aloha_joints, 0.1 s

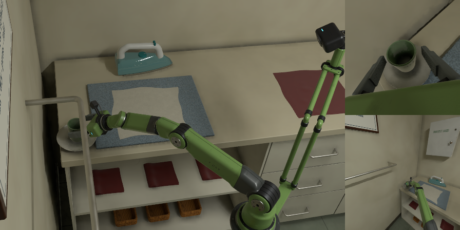R joints 3 75 40 54 16 -69, 778 2 75, 84 15 -53, 18 -98 0, 92. Camera -146 944 1417, 34 -63 -69, -84 -53 7
[0.058, 1.307, 0.704, 0.948, 0.275, -1.203, 0.89]

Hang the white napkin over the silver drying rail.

[0.066, 1.099, 0.949, 0.595, 0.345, -0.912, 0.92]
